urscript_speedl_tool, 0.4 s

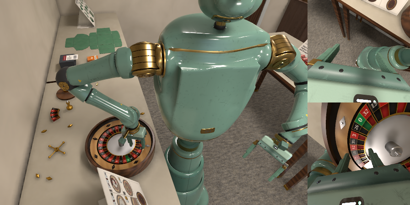R -62 846 581, 14 99 -5, -95 14 27, 57. L 444 728 404, -53 77 -35, -56 0 83, 110. Base. Camera 1754, 2 68 73, 100 -3 0

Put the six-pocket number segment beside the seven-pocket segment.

speedl(in_tool([0.029, 0.075, -0.145, -0.10, -0.03, -0.11]), a=5) # right
rq_move(123) # right
speedl(in_tool([0.000, 0.000, 0.000, 0.00, 0.00, 0.00]), a=5) # left
rq_move(0) # left
set_base([0.000, 0.000, 0.000])
